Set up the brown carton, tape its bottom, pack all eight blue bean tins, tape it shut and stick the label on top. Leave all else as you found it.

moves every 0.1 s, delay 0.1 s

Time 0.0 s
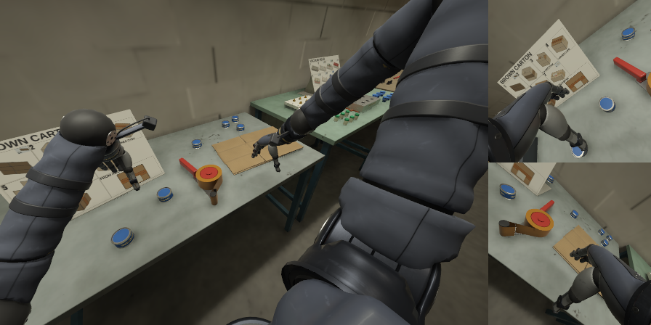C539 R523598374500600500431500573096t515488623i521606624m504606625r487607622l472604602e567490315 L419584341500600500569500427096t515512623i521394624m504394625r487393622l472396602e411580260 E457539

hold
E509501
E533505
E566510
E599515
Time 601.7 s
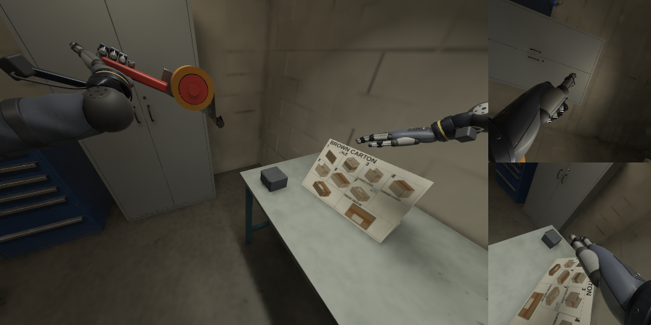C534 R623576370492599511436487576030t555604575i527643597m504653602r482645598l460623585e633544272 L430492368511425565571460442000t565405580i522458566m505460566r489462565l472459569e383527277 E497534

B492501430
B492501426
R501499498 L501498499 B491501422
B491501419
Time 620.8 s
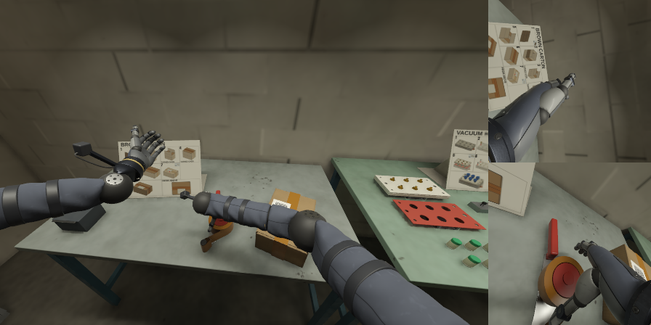C534 R477647369497600500541501591096t516469612i521624612m504624613r488624610l471620589e542589313 L435554378556463574566466433000t564404580i523420605m505416611r487422606l469432591e375544272 E497534

R500468501e503480508
R500471500e503477508
R500476500e502482506
R500484500
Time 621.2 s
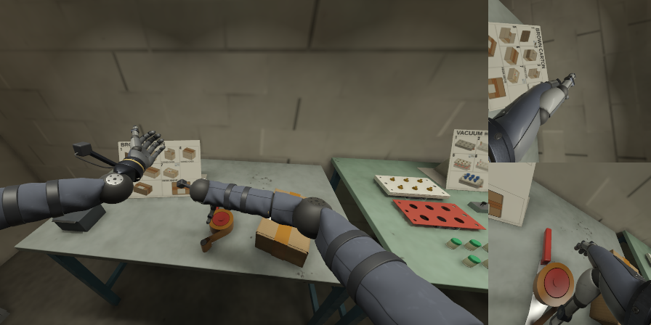C534 R477634369497600500541501591096t515469612i521624612m504624614r488625610l471620589e544581316 L435554378556463574566466433000t564404580i523420605m505416611r487422606l469432591e375544272 E497534

hold
R500498500
hold
hold
R506495495501496500500 L498499496
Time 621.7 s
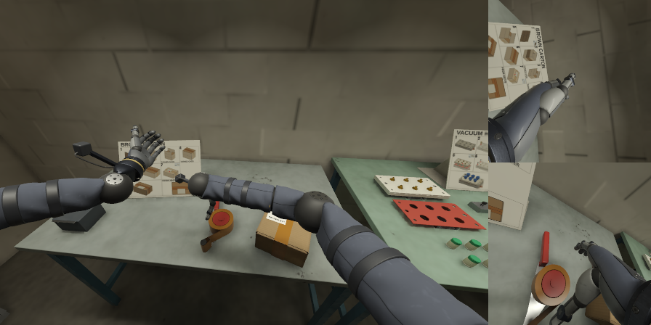C534 R477630369497600500541502591096t515469612i521624612m504624614r488625610l471620589e544578317 L435554378556463574566466433000t564404580i523420605m505416611r487422606l469432591e375544272 E497534

R512489491502492499500 L496499493
R520482486503487499500 L495500491
R525478482504484500500 L496500490
R528476480504482500500 L494499488
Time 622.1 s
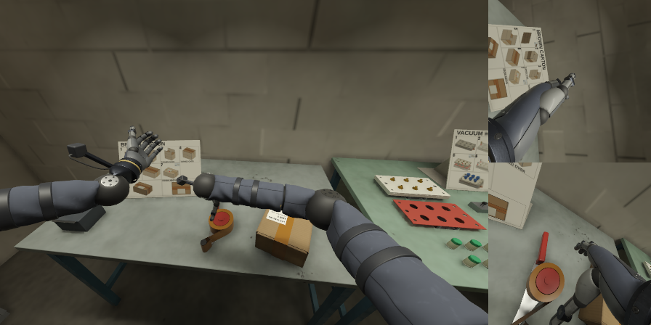C534 R482625365498600502530499595096t515469612i521624612m504624614r488625610l471620589e554577319 L433554376556463574566466433000t564404580i523420605m505416611r487422606l469432591e373545269 E497534

R527475479504482499500e548486499 L493499487
R527475479504482499500e548485496 L491500485
R527476479503481499500e546485493 L490500483
R527476480503481499500 L490500483
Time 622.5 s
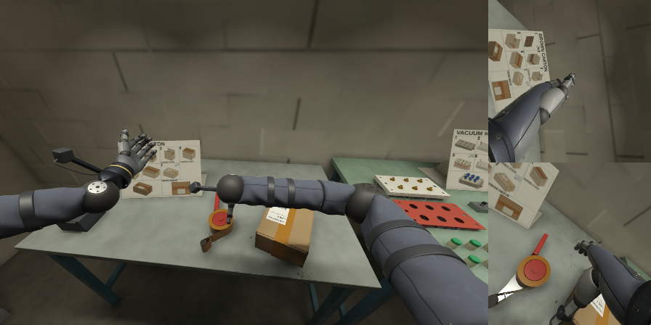C534 R493615357497600509504491600096t515469612i521624612m504624614r488625610l471620589e574572318 L430554371556463574566466433000t564404580i523420605m505416611r487422606l469432591e370547263 E497534

R527475480504482499500 L492500485
R527476480504482500500 L494500488
R526477481504482500500 L495499491
R522481485503486499500 L495499492
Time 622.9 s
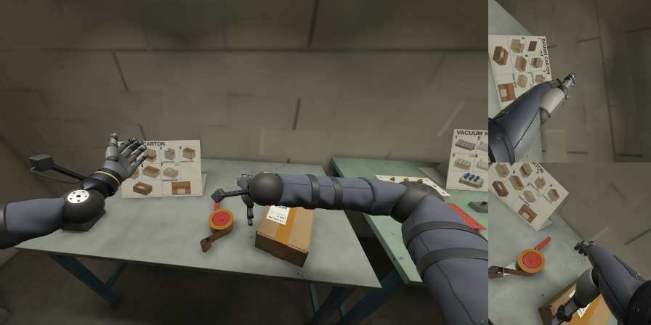C534 R505604348495599514477485596096t515469612i521624612m504624614r488625610l471620589e594567313 L427554364556463574566466433000t564404580i523420605m505416611r487422606l469432591e367549255 E497534

R516486489502490499500 L495500492
R507493494 L496501495
R502498498500498500500
R500500501
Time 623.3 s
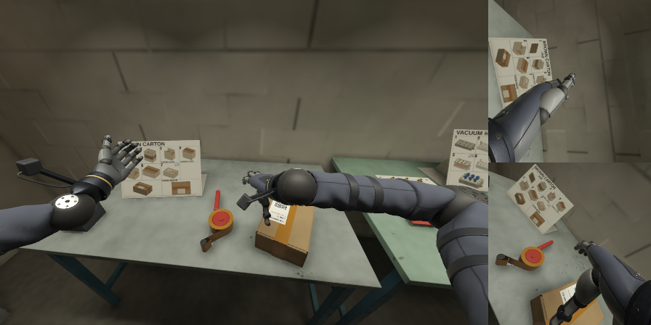C534 R512598343493598517462482591096t515469612i521624612m504624614r488625610l471620589e605564307 L425554361556463574566466433000t564404580i523420605m505416611r487422606l469432591e366551251 E497534

hold
hold
hold
hold
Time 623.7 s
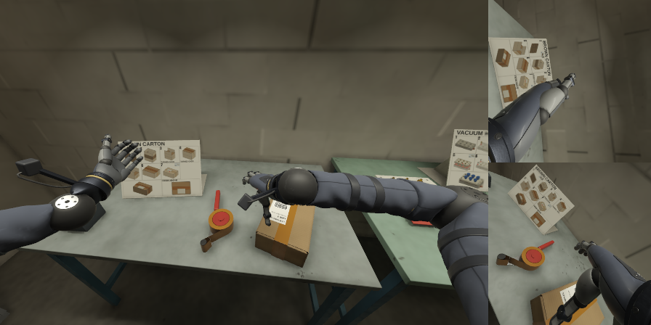C534 R512598343493598517461482590096t515469612i521624612m504624614r488625610l471620589e605564306 L425554361556463574566466433000t564404580i523420605m505416611r487422606l469432591e366551251 E497534

hold
hold
hold
hold
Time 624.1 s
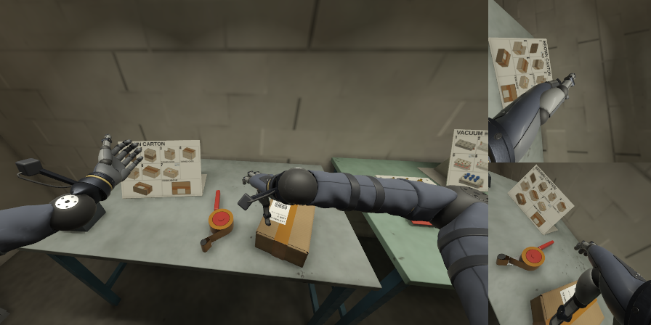C534 R512598344493598517461482590096t515469612i521624612m504624614r488625610l471620589e605564306 L425554361556463574566466433000t564404580i523420605m505416611r487422606l469432591e366551251 E497534

hold
hold
hold
hold
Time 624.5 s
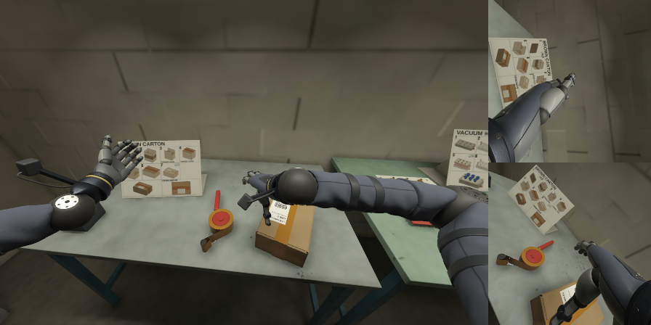C534 R512598344493598517461482590096t515469612i521624612m504624614r488625610l471620589e605564306 L425554361556463574566466433000t564404580i523420605m505416611r487422606l469432591e366551251 E497534

done
